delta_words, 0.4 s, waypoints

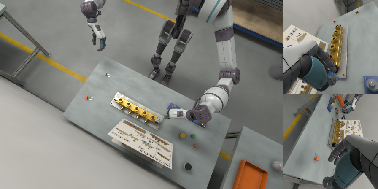R -318 1015 702, -36 86 -35, 71 1 -70, 48, tips 22 24 153, 30 92 155, 6 92 154. L 231 1073 179, -5 100 1, 100 5 -1, 8, tips 22 -43 153, 34 -71 154, 8 -73 154. Camera 1219, 2 95 30, 100 -2 0

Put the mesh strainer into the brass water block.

R right 0 tipaway 0t500500500i500500500m500500500 L left 120 up 8 away 1 cw 10 close 8t501485495i499507498m500508497
